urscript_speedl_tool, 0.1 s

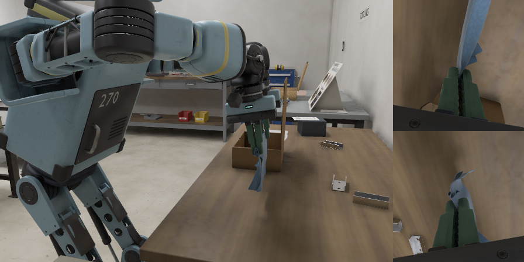R 142 220 739, 17 98 -5, -94 17 29, 3. L 192 222 892, 16 99 -6, -94 17 30, 4. Base. Camera 378, 0 23 97, 100 1 0

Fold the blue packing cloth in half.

speedl(in_tool([0.000, 0.000, 0.000, 0.00, 0.00, 0.00]), a=5) # right
rq_move(249) # right
speedl(in_tool([0.000, 0.000, 0.000, 0.00, 0.00, 0.00]), a=5) # left
rq_move(249) # left
set_base([0.000, 0.000, 0.00])
